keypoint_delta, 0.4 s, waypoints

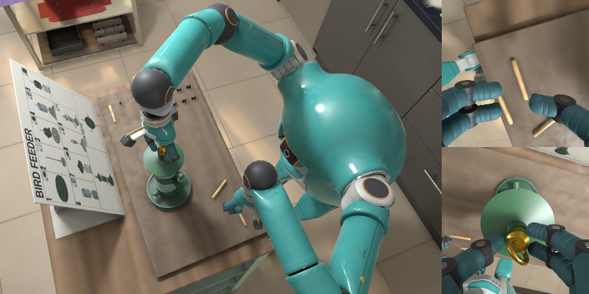R -85 755 388, 1 100 0, -64 1 77, 23, tips 0 -20 146, 12 20 146, -12 21 147. L 133 934 303, 0 100 0, -100 0 -8, 24, tips 0 21 130, 12 -20 130, -12 -20 131. Base. Camera 1019, 6 88 47, 100 -7 0

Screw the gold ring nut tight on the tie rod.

R501499502520501538479500463t500498500i500502500m500502500 L500500500t500500500i500500500m500500500 B500500500
